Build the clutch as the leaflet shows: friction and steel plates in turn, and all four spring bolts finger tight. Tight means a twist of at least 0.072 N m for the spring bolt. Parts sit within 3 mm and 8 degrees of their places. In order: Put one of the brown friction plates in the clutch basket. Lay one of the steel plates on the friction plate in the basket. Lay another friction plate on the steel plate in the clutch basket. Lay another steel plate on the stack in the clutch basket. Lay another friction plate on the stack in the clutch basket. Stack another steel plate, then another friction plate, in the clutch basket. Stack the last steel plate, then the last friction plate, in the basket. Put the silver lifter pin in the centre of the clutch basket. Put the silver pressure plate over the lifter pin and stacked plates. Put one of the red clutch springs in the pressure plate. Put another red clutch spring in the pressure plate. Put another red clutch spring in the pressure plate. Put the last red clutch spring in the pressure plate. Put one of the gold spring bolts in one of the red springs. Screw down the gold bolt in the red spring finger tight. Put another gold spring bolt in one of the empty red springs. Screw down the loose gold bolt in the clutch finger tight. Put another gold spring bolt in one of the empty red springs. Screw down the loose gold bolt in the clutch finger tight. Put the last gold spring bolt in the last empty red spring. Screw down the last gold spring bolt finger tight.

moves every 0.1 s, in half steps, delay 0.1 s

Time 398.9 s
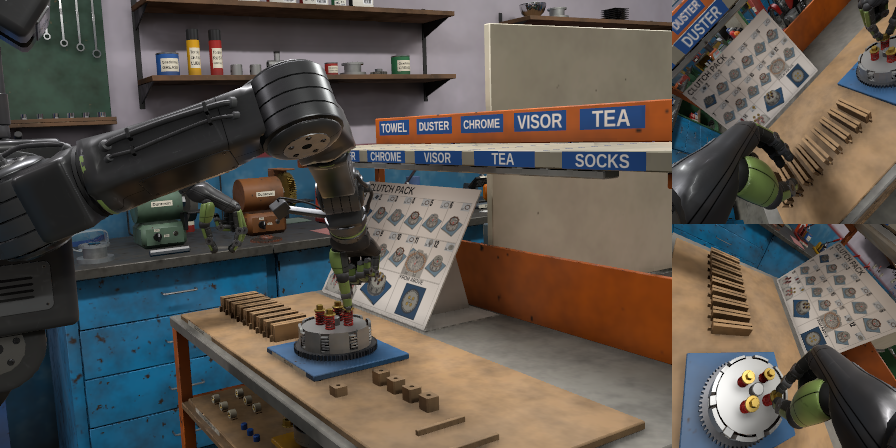C508 R501571536500600500529500596000t514536624i517555625m506545563r490543556l478541551e486489444 L441555602500600500403500476021t515471625i524435626m506436625r490459566l479461559e343514616

R500502497500552500500e493484518
R500500497499550499500t505517494i502485494e504512510
R500502497500560500500e513536507
R502502496500584500500e509534530
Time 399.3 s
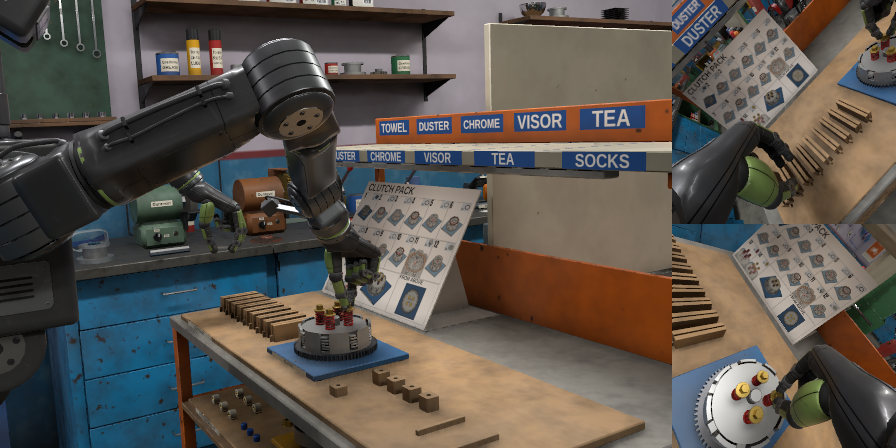C508 R501571536500600500559500581000t514536624i516555625m506545563r490543556l478541551e485488446 L441555602500600500403500476021t515471625i524435626m506436625r490459566l479461559e343514616

R500500494500600500500
R499500496500606500500e488502583
R500502497500606500500
R500500497497606500500e484526590
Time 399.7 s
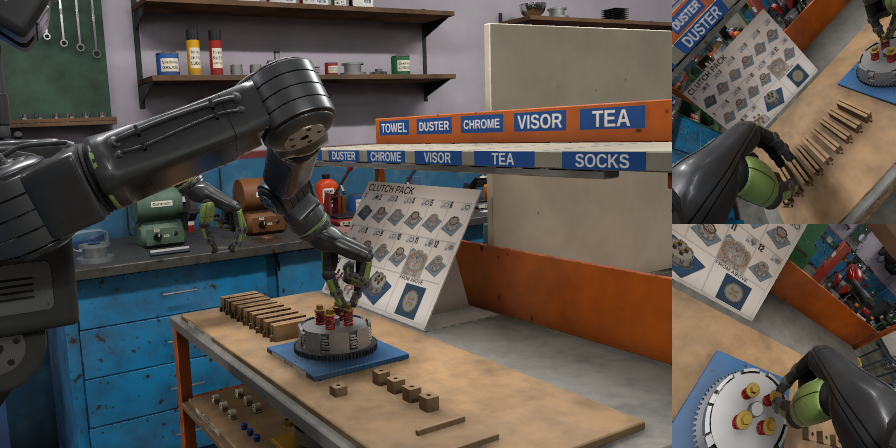C508 R501571535500600501600500510000t515536624i516555625m506545563r490543556l478541551e484492462 L441555602500600500403500476021t515471625i524435626m506436625r490459566l479461559e343514616

R499500496499608501500
R499502496499606501500
R499502496499606501500
R496502496499606501500
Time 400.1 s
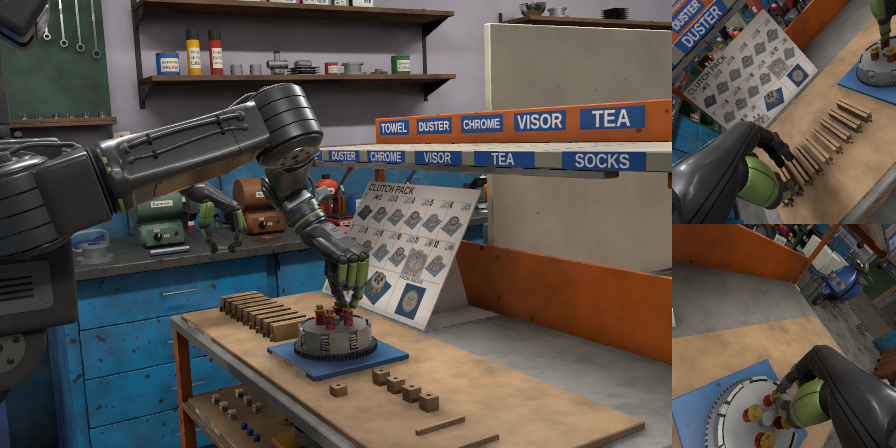C508 R501571535500600501582500443000t514536624i516555625m506545563r490543556l478541551e481497475 L441555602500600500403500476021t515471625i524435626m506436625r490459566l479461559e343514616

R497500497499606501500
R497500497499606501500e470568559
R496502496500586503500e473550547
R497502494500544503500
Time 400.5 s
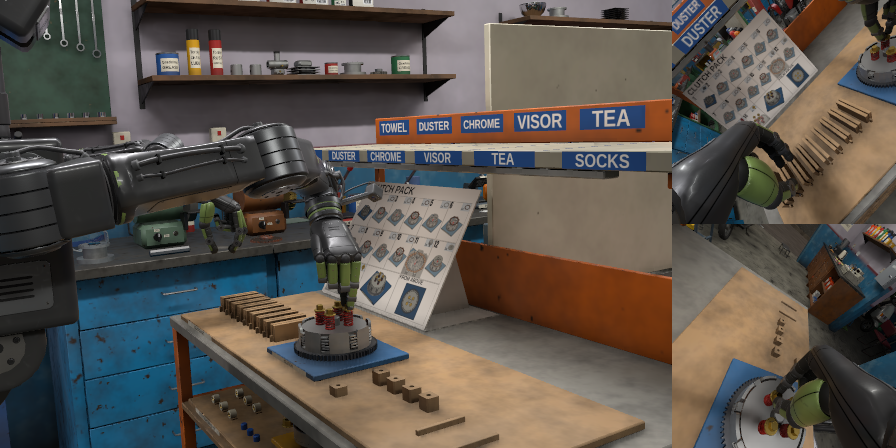C508 R501571535501600500512500401000t514537624i516556625m506545563r490543556l478541551e474510490 L441555602500600500403500476021t515471625i524435626m506436625r490459566l479461559e343514616

hold
hold
hold
R499500496500496503500t503509497i501491497
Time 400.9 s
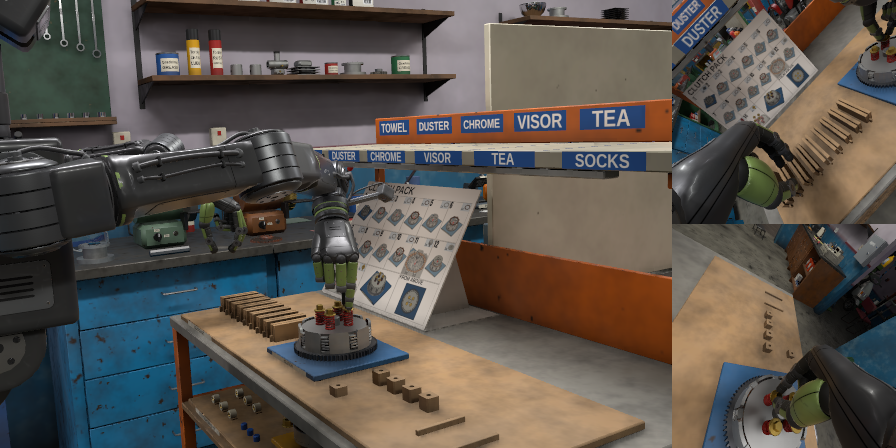C508 R501571535501600500507500400000t514536624i516555625m506545563r490543556l478541551e474511491 L441555602500600500403500476021t515471625i524435626m506436625r490459566l479461559e343514616

R499498496500484503500t500501500i500499500
R499498496500450503500t500498500i500502500e518492472
R499498496500416500500t500496500i500504500e527470455
R499498496500402500500t500495500i499506500m500500502r500499502l500500501
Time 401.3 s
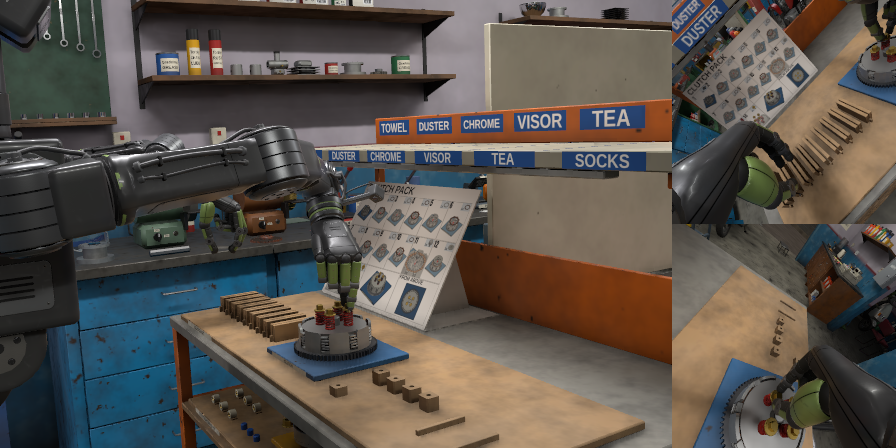C508 R501571535500600500534500406002t514534624i516558626m506545563r490543556l478541551e476509488 L441555602500600500403500476021t515471625i524435626m506436625r490459566l479461559e343514616

R499496496500400500500t501495500i499506500m500499505r500498503l501499504
R499498496500400500500i499503500m500497506r500497504l501497504
R499498499500400500500t501500500m500500505r500499506l501498505
R499498499500400500500m500501504r500500504l500500503
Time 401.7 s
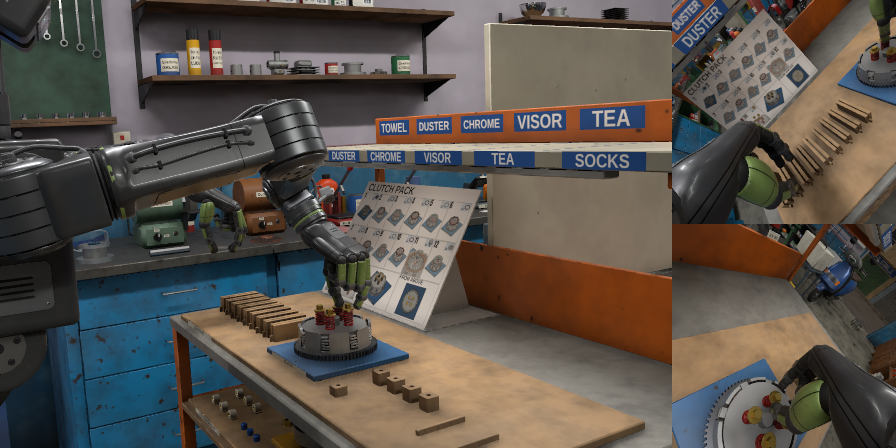C508 R501571535500600500590500456009t515529624i515563626m507543568r490540560l478539555e482502474 L441555602500600500403500476021t515471625i524435626m506436625r490459566l479461559e343514616

R499498499500402500500m500501504r500500504l500501503e522486421
R500496497500402500500t500501500m500500502l501500502
R500496497500400503500m500500502r500500502e515496417
R499498499500400503500
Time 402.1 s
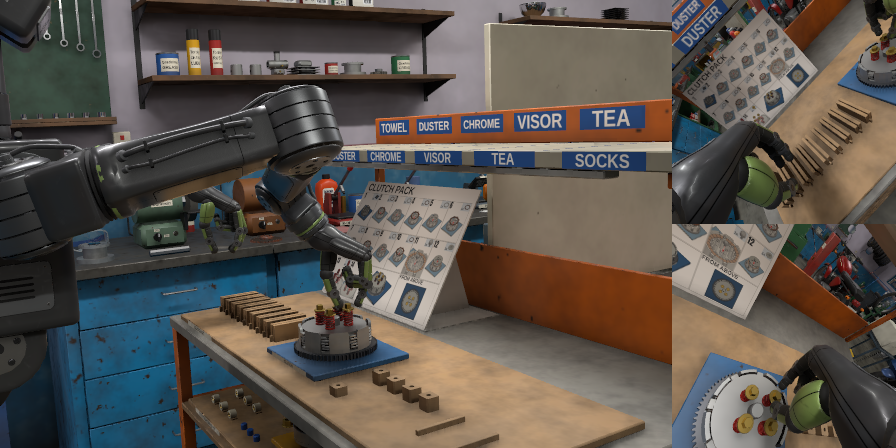C508 R501571535500600499595500530008t515530624i515563626m507544572r490540565l479539559e487499457 L441555602500600500403500476021t515471625i524435626m506436625r490459566l479461559e343514616

R500498500501402501500m499500502r500500501l500500501
R501500499503414500500e504510449
R501498499501426501500
R501496499501432501500
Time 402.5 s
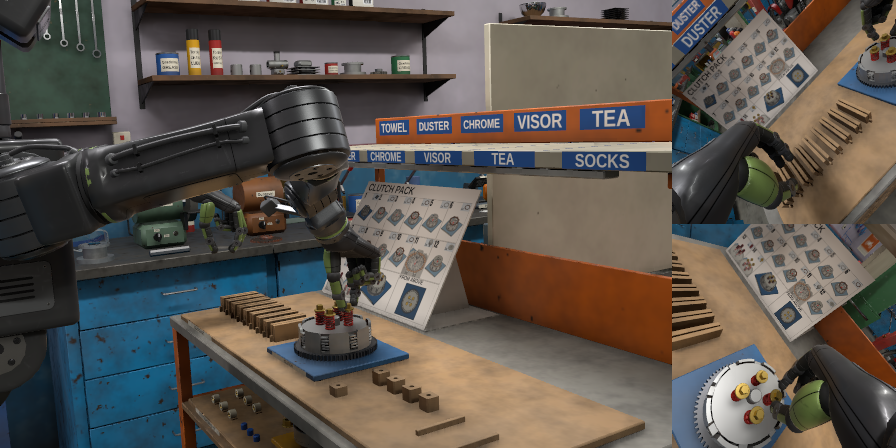C508 R501571535500600499547501588008t515530624i515563626m506544574r490540566l479539560e489500441 L441555602500600500403500476021t515471625i524435626m506436625r490459566l479461559e343514616

R500498500501436501500
R500498497501438501500e507548490
R499498499500434500500e508572500
R500500497501428499500e508592512
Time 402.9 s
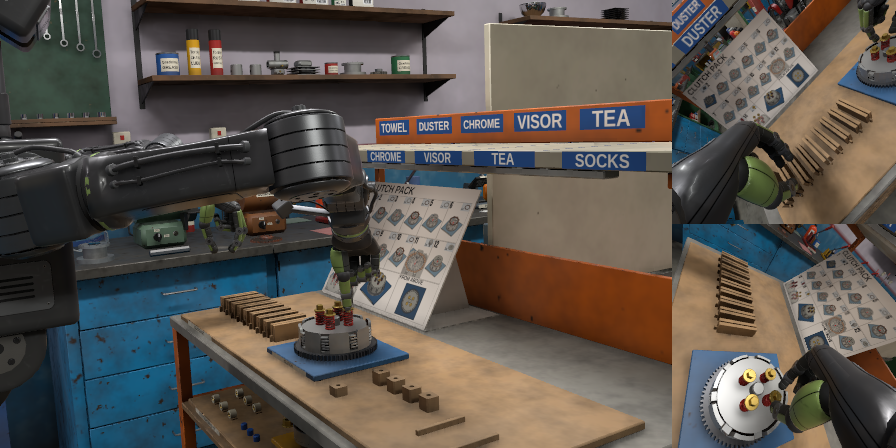C508 R501571536500600500507500600008t515531624i515563626m506544574r490540566l479539560e490506438 L441555602500600500403500476021t515471625i524435626m506436625r490459566l479461559e343514616

R500500497500420500500e501592533
R499500496500414500500
R497498497500404500500
R496500498500400500500
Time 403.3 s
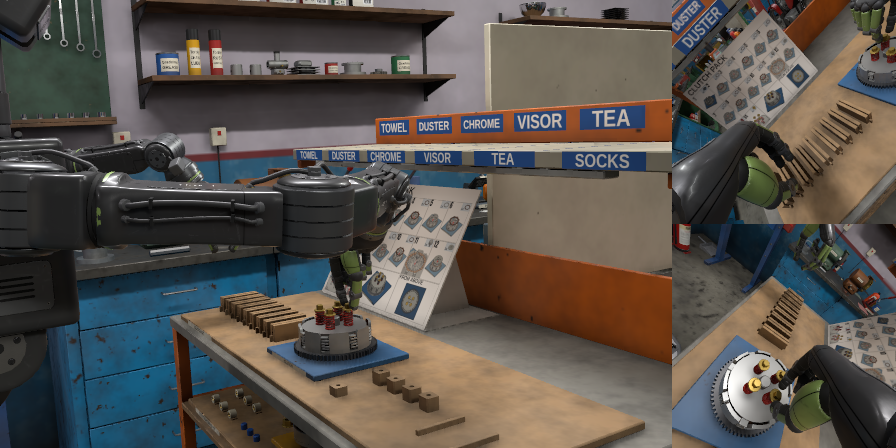C508 R501571535500600500439500579008t515531624i515563626m506544574r490540566l479539560e490524450 L441555602500600500403500476021t515471625i524435626m506436625r490459566l479461559e343514616

R496500498500398500500
R496498498500422500500e475482596
R499496499501464499500
R502496496500490497500
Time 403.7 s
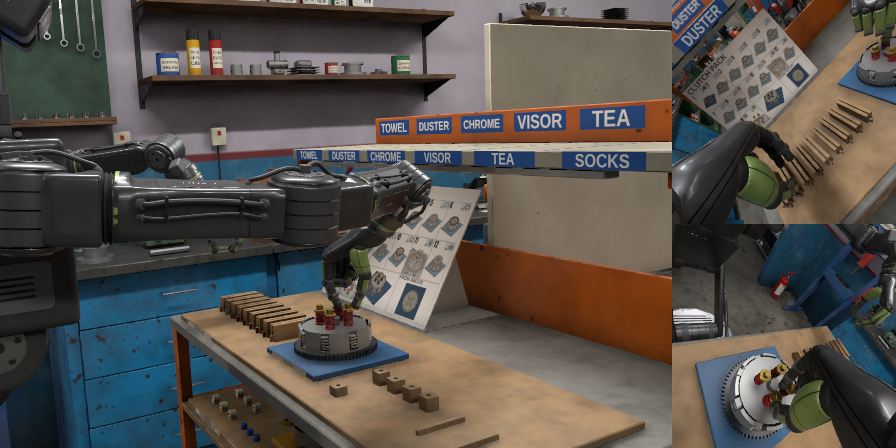C508 R501571536499600500407499538008t515531624i515563626m506544574r490540566l479539560e487523466 L441555602500600500403500476021t515471625i524435626m506436625r490459566l479461559e343514616

hold
hold
hold
hold
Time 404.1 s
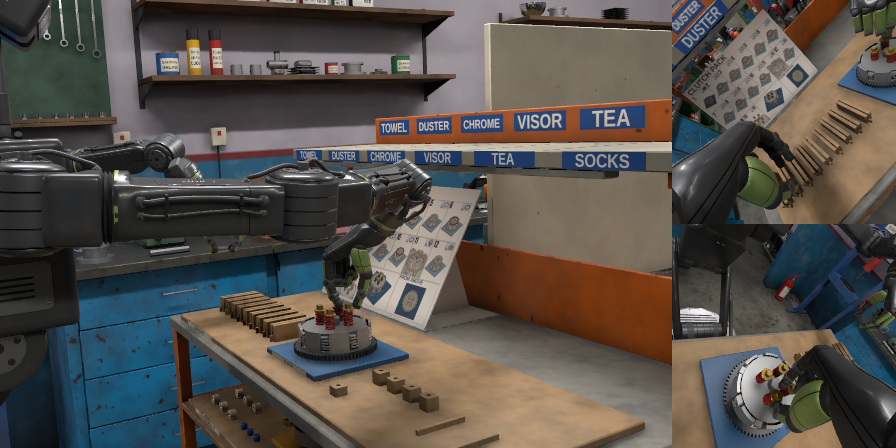C508 R501571536500600500407499536008t515531624i515563626m506544574r490540566l479539560e486522468 L441555602500600500403500476021t515471625i524435626m506436625r490459566l479461559e343514616

R499498499
hold
hold
Rt500504500i501494500
hold
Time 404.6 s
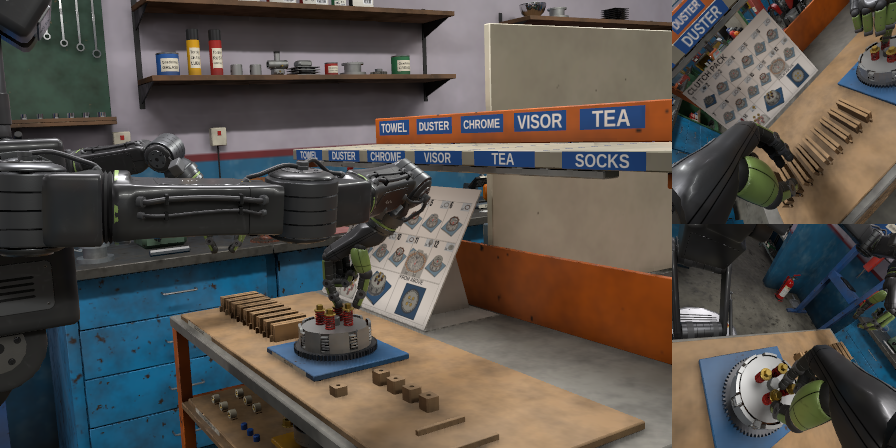C508 R501571536500600500407500536008t515531624i515563626m506544574r490540566l479539560e486522468 L441555602500600500403500476021t515471625i524435626m506436625r490459566l479461559e343514616

Rt500504500i501493499
Rt500504500i501493499
Rt500499500
Rt501505498i501494498r500500499l500500499
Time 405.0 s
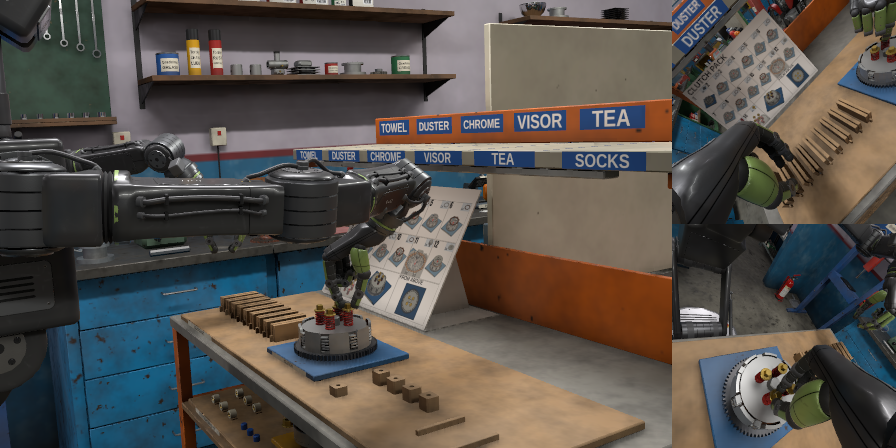C508 R501571536500600500407500536001t515534625i516557626m506544574r490540566l479539560e486522468 L441555602500600500403500476021t515471625i524435626m506436625r490459566l479461559e343514616

R500500497500506500500t501512496i502488495m501500497r500500497l500500497
R500500497500532500500t502518494i503484493l501500497
R502500496500560500500m500500497r500500497
R502500496500584500500m500500497r500500497l501501498
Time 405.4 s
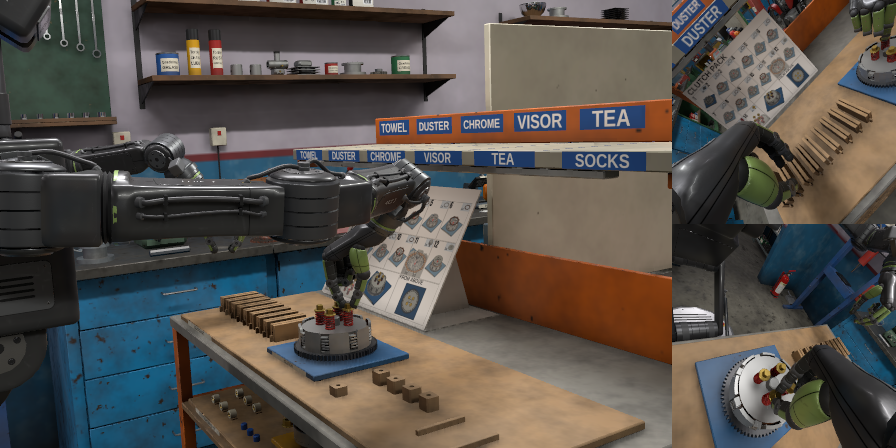C508 R501571536500600500414500551000t515535624i518555625m507544571r490540563l479539557e488523460 L441555602500600500403500476021t515471625i524435626m506436625r490459566l479461559e343514616

R502502496499598499500i501484493m500500497l501501498e514496398
R502502496501596499500m500500497r500500497l500500498
R500500497501588499500m500500497l500500498e504464435
R501500499501580501500m500500497r500501497l500500498
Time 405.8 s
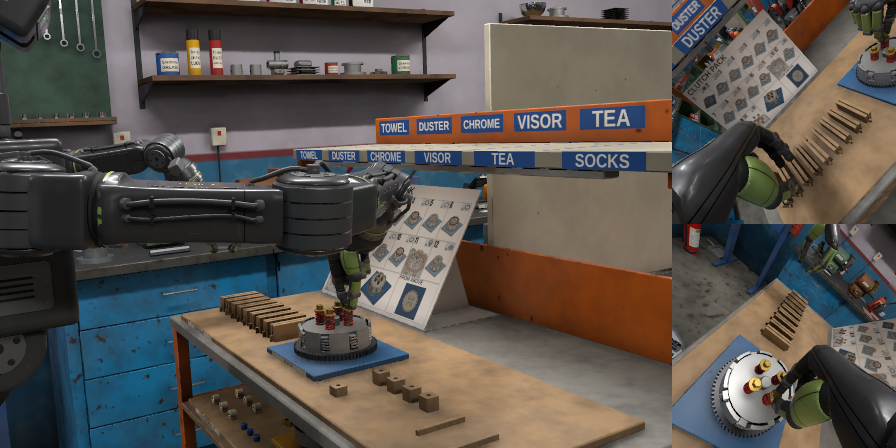C508 R501571536500600499459501591000t514536624i516555625m506544568r490540561l479540555e490522444 L441555602500600500403500476021t515471625i524435626m506436625r490459566l479461559e343514616

R500500497501576501500
R500500497501570499500i503485494m500500497r500501498l500501498e498456483
R500500497501568499500e497450503
R499500496500570500500
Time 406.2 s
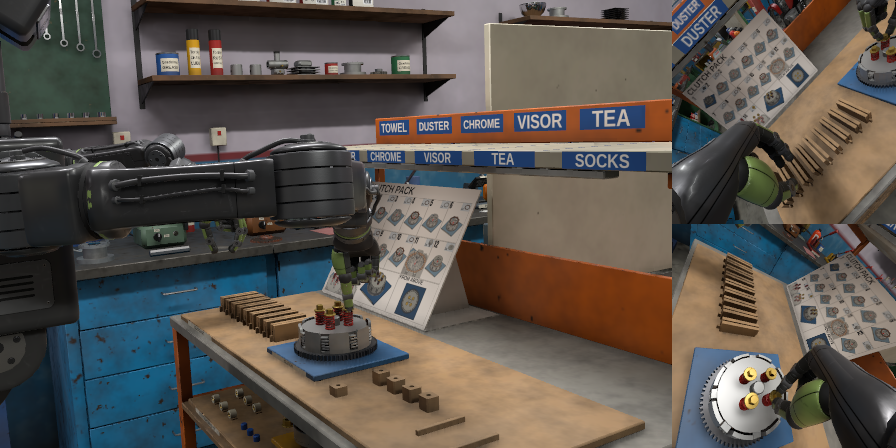C508 R501571536500600500522500598000t514535624i517554625m506544564r490541557l479541552e490509437 L441555602500600500403500476021t515471625i524435626m506436625r490459566l479461559e343514616

R497500497499570501500t504517494m500501499r499501499l500501499
R500500497500576500500
R500500497500588500500e499492551
R497500497500598500500
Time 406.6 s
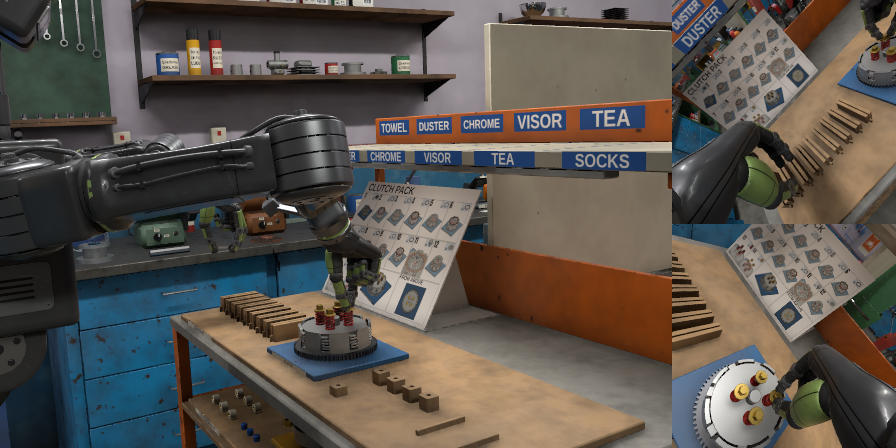C508 R501571536500600500570500571000t514536624i518555625m506545563r490542556l478542551e490506444 L441555602500600500403500476021t515471625i524435626m506436625r490459566l479461559e343514616

R497500497500602500500e492496582
R499500499500604500500
R499500499499606501500t506516494r500501499
R497500497499606501500e475514596
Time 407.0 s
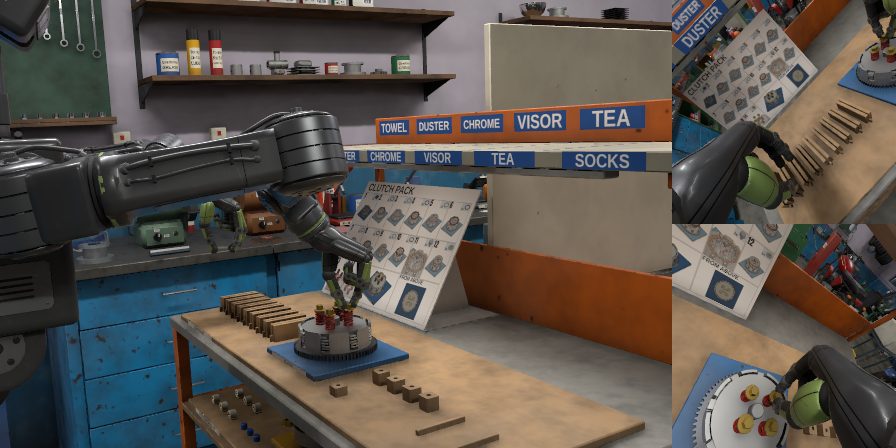C508 R501571535500600501599500511000t513535624i518554625m506545563r490542556l478542551e488506457 L441555602500600500403500476021t515471625i524435626m506436625r490459566l479461559e343514616

R497502497499606501500
R496502498499606501500e465514588
R496502498499606501500t507517494i501486494e458496587
R497502500499606501500e456504578
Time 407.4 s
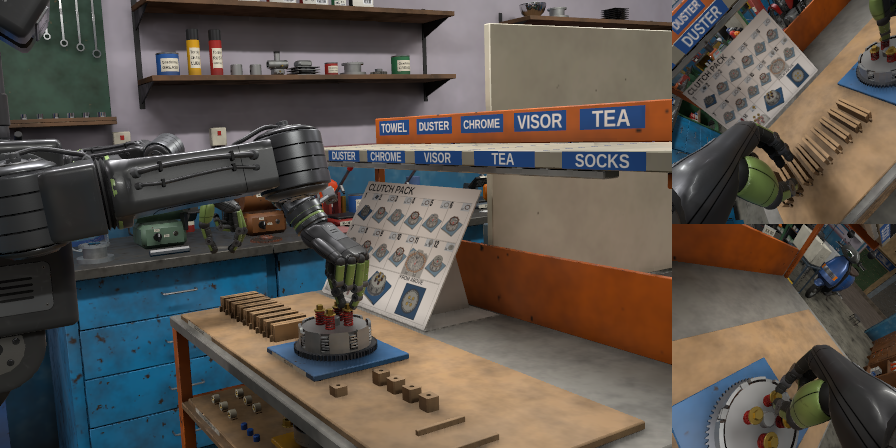C508 R501571535500600501571500429000t513535624i517554625m506545563r490543556l478542551e480508480 L441555602500600500403500476021t515471625i524435626m506436625r490459566l479461559e343514616

R497500500500606503500
R497500497500588503500e463522557
R497502497500548503500
R499500499501514501500
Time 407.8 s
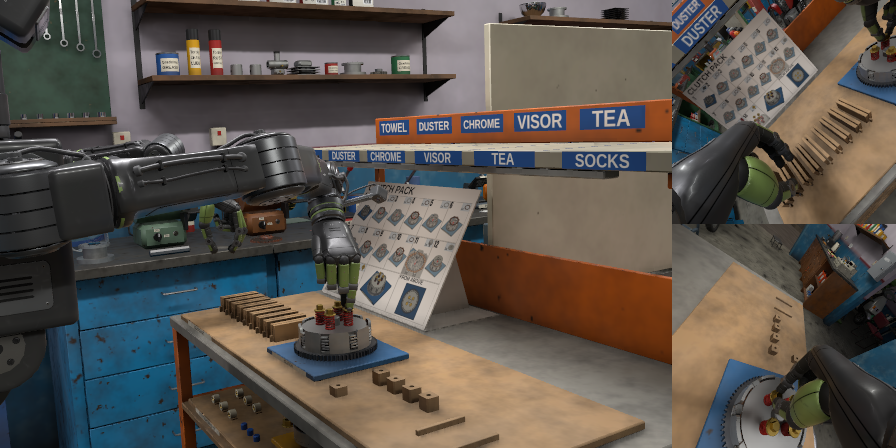C508 R501571535500600500513500401000t514536624i516555625m507545563r490543556l478542551e474511490 L441555602500600500403500476021t515471625i524435626m506436625r490459566l479461559e343514616

R499500499501502501500
hold
hold
R499500499501494501500t504510497i501491497
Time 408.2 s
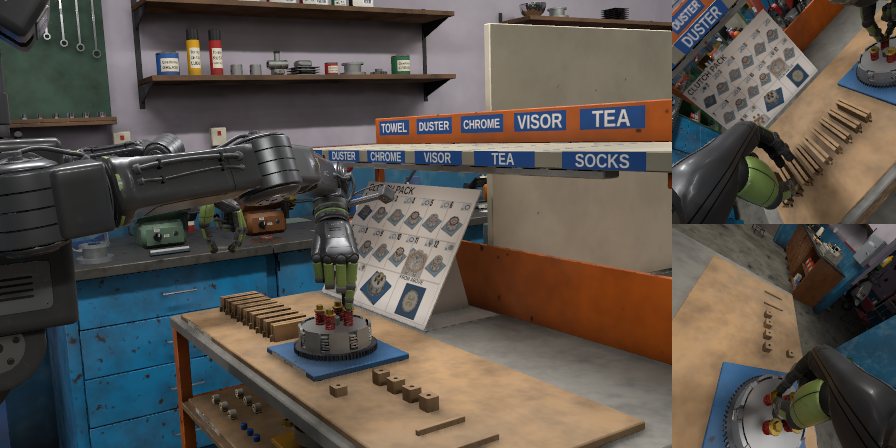C508 R501571535501600500507500400000t515536624i516555625m506545563r490543556l478542551e473512491 L441555602500600500403500476021t515471625i524435626m506436625r490459566l479461559e343514616

R500498497501482501500t501502500i500498500
R500498497501450501500t500498500i500502500e520496475
R500498497501418501500t500496500i500503500e526470458
R500498497501402501500t500496499i500504499
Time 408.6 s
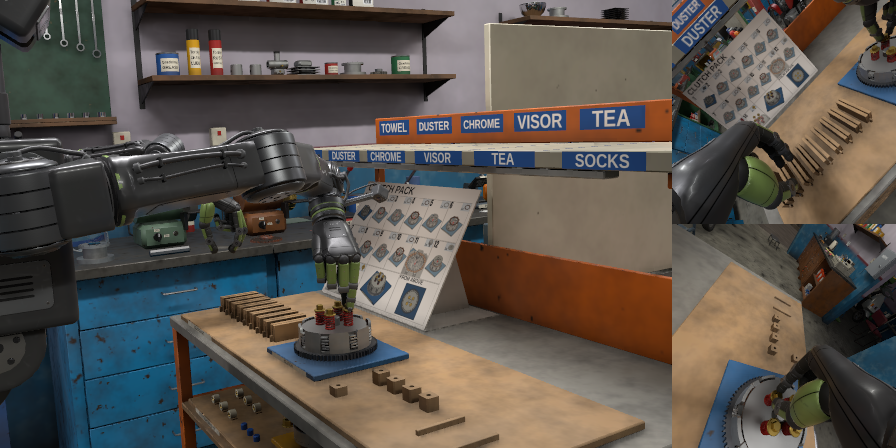C508 R501571535501600500525500403001t514535624i516557626m506545563r490543556l478542551e476510488 L441555602500600500403500476021t515471625i524435626m506436625r490459566l479461559e343514616

R499496496499398501500t500497500e525458445
R497498497499400501500
R499498499500400500500i499502500m500500501r500500501
R499498499501400499500t500501500m500501503r500499502l500499501
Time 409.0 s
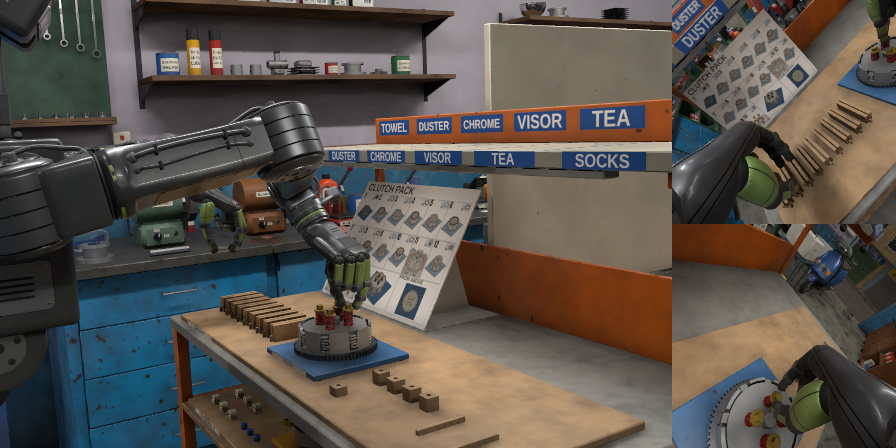C508 R501571535500600500585500447007t514531624i516561625m507545563r490543556l478542551e482502475 L441555602500600500403500476021t515471625i524435626m506436625r490459566l479461559e343514616

R499498499500400500500t501500500i500502500m500499506r500498506l501498505
R500496497500402500500i500501500m500497506r500499504l500499504e519492418
R500496497501402501500m500499506r500499507l500500504
R499498499501400501500m500500505l501499504e512504420
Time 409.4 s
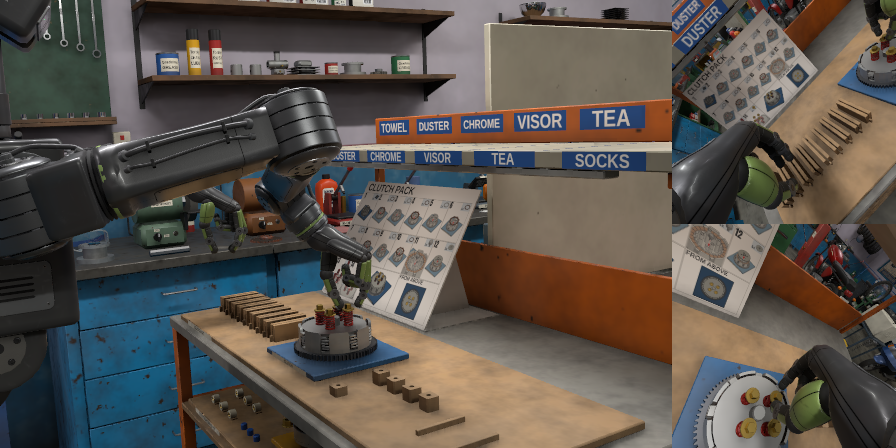C508 R501571535500600499595500530007t515531624i516563625m507543569r490541561l478540555e488499452 L441555602500600500403500476021t515471625i524435626m506436625r490459566l479461559e343514616

R499498499501402501500r500499503
R500498500501414501500t500500501r500500502l501499503
R501498499501428501500m500500501
R501498499501434501500
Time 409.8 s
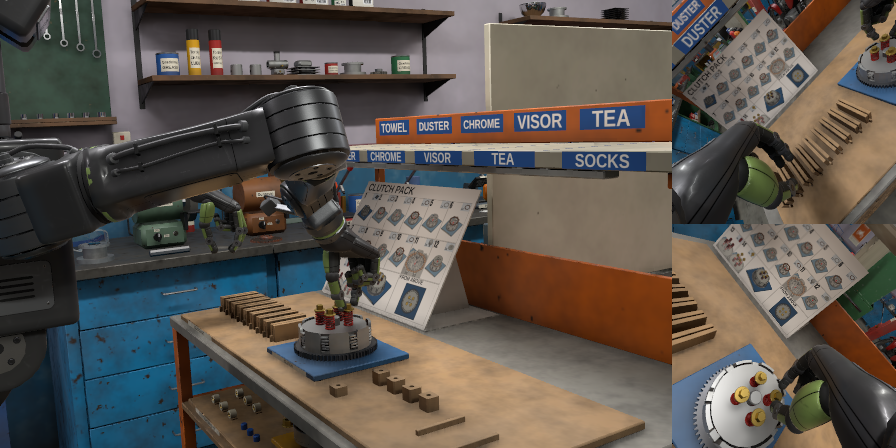C508 R501571536500600499553501585008t515530624i515563625m507544573r490540566l479539559e489501441 L441555602500600500403500476021t515471625i524435626m506436625r490459566l479461559e343514616

R501498499501436501500
R501498499500436500500
R499498499501436499500e507562499
R499498499501430499500e508590509
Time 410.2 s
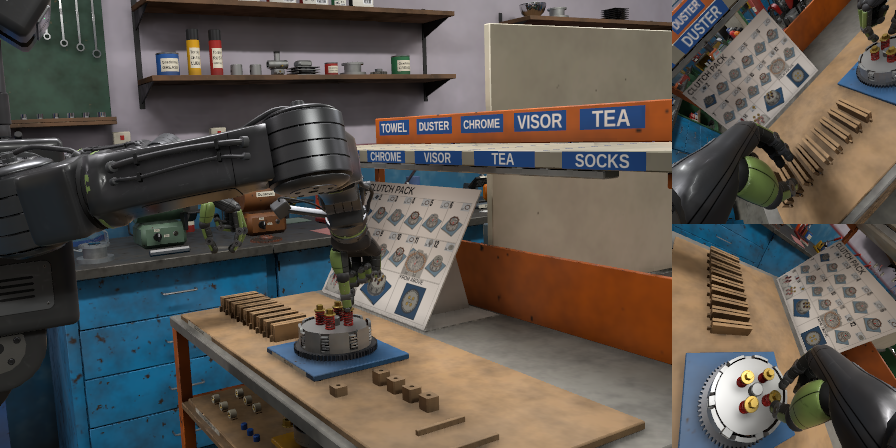C508 R501571536500600499514501599008t515531625i515563625m507544574r490540566l479539560e490505439 L441555602500600500403500476021t515471625i524435626m506436625r490459566l479461559e343514616

R499500496500422500500e502596531
R499500496499412501500
R497500497500406500500
R497498500501400499500
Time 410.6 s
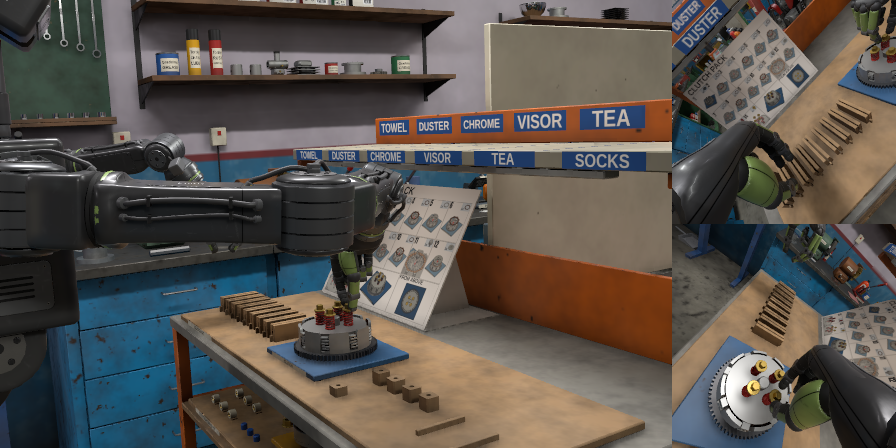C508 R501571536500600499457501590007t515531625i515563625m507544574r490540566l479539560e490522445 L441554602500600500403500476021t515471625i524435626m506436625r490459566l479461559e343514616

R496500498500398500500
R496500498500418500500e475488604
R497496497500458500500
hold
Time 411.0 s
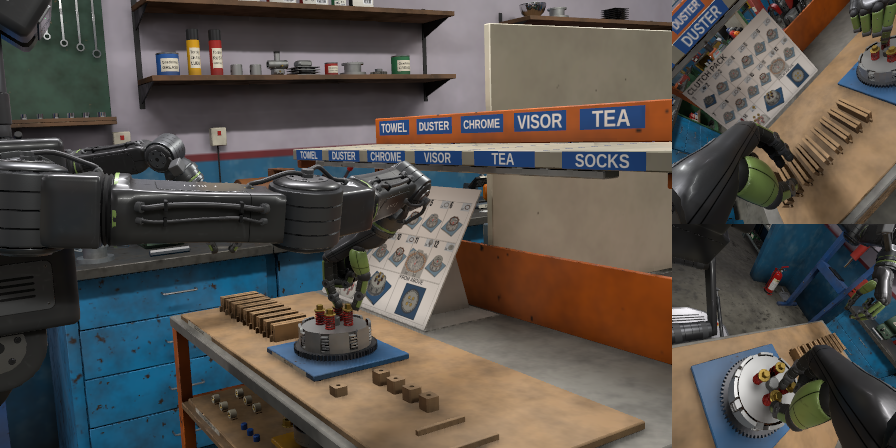C508 R501572536499600501407499538008t515531625i515563625m507544574r490540566l479539560e486523468 L441555602500600500403500476021t515471625i524435626m506436625r490459566l479461559e343514616

hold
R502498496500500497500
hold
Rt500506500i500497501
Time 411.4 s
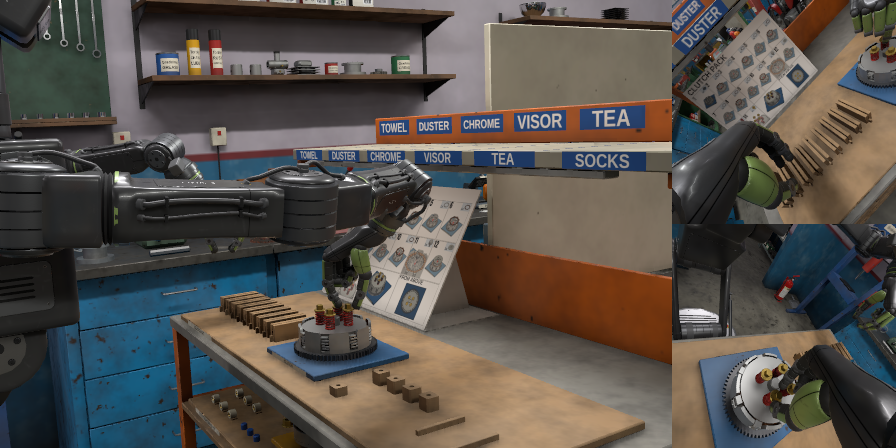C508 R501571536500600500407499536008t515531625i515563625m507544574r490540566l479539560e486523468 L441554602500600500403500476021t515471625i524435626m506436625r490459566l479461559e343514616

hold
Rt500506500i501495500
Rt500502499i501493499
Rt500501499i501493500
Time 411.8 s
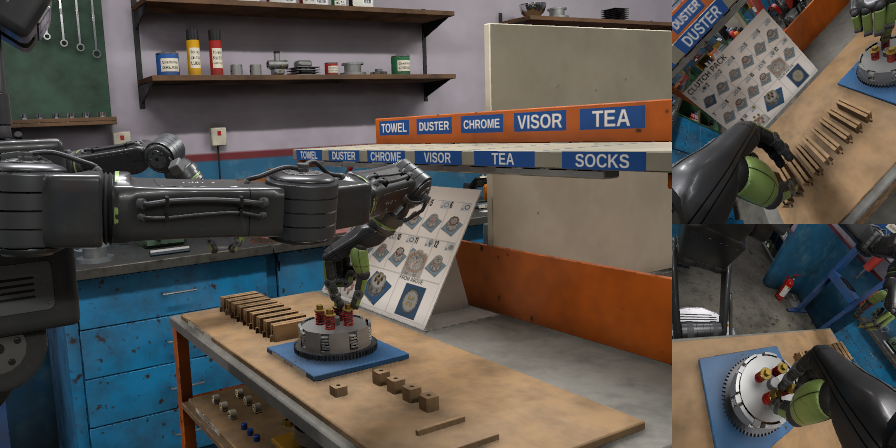C508 R501571536500600500407500536002t515535625i516560626m507544574r490540566l479539560e486523468 L441555602500600500403500476021t515471625i524435626m506436625r490459566l479461559e343514616

Rt500503499i500498500
Rt501510497i501494497r500500499l500500499
Rt502517495i502488495m500500497r500500497l500500497
Rt502520493i503484493l501500497
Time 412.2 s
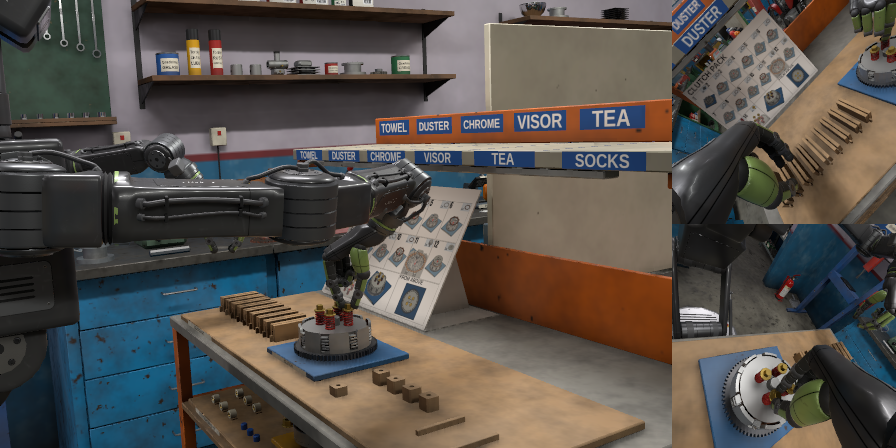C508 R501571536500600500407500536000t515535625i516557626m507544574r490540566l479539560e486523468 L441555602500600500403500476021t515471625i524435626m506436625r490459566l479461559e343514616

Rm500500497r500500497l501501497
Rm500500497r500500497l501501497
Rm500500497r500500497
R497500497500514500500m500500497r500500497l500500498
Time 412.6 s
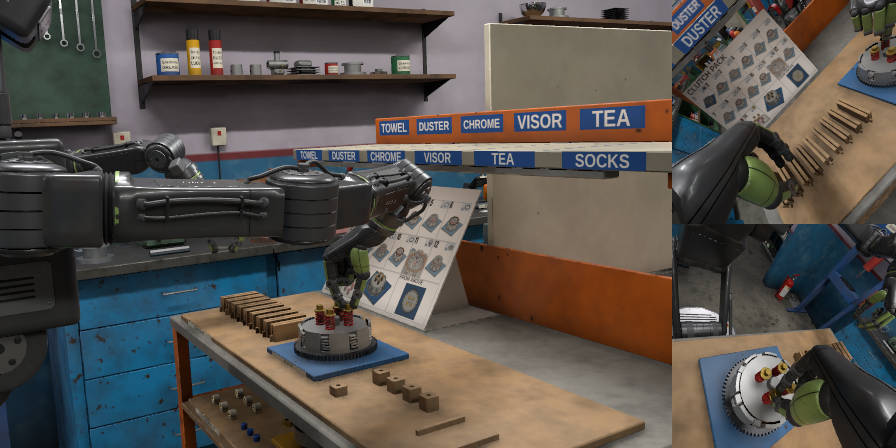C508 R501571536500600500407500536000t515537624i517556625m507544570r490540562l479540555e486523468 L441555602500600500403500476021t515471625i524435626m506436625r490459566l479461559e343514616

R499500496500544500500
R500500497500572500500m500500497r500501497l500500498e520502417
R500500497500590500500
R500500497500596500500t504518494m500500497r500501498l500501498
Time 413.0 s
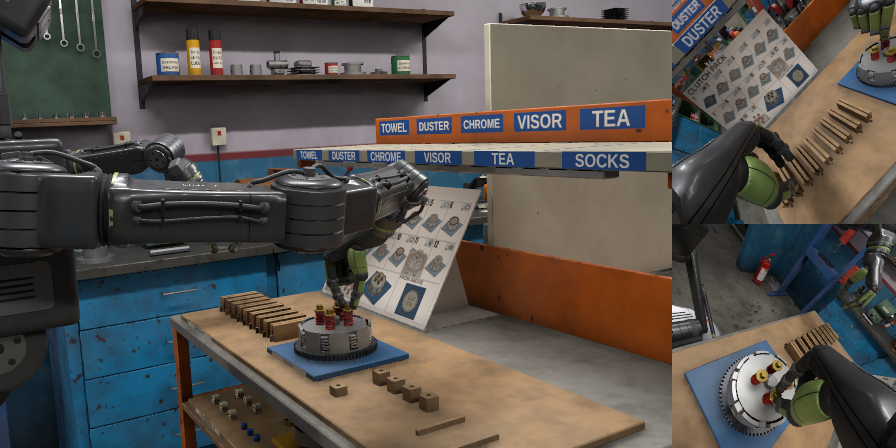C508 R501571536500600500428500569000t514537624i518556625m507544566r490541558l479540553e490523452 L441555602500600500403500476021t515471625i524435626m506436625r490459566l479461559e343514616

R500500497501592499500e506480422
R500500497501586499500t505518494m500501498r500501499l500501499e503460442 Le504496499
R500500497501578501500
R500500497501572501500
